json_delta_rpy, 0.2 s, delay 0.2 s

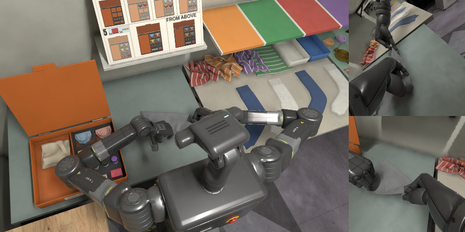R 383 -144 841, -4 50 -86, 100 9 0, 0, tips 14 42 126, 16 53 126, 6 45 63, -10 43 56, -22 42 51. L 359 11 815, 1 -3 -100, -11 99 -3, 16, tips 14 -25 124, 15 -67 125, 7 -44 74, -10 -40 66, -21 -39 60. Base. Camera -114 215 1901, 46 -23 -86, -34 -94 7

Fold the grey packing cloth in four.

{"right": {"grip": 0.01}, "left": {"grip": 0.00, "thumb": {"thumb_x": 0.0, "thumb_y": -1.7, "thumb_z": -0.5}, "index": {"index_x": 0.7, "index_y": 3.3, "index_z": -0.7}, "middle": {"middle_x": 0.0, "middle_y": 0.0, "middle_z": -1.4}, "ring": {"ring_x": 0.0, "ring_y": 0.0, "ring_z": -1.3}, "little": {"little_x": 0.5, "little_y": -0.3, "little_z": -1.3}}}
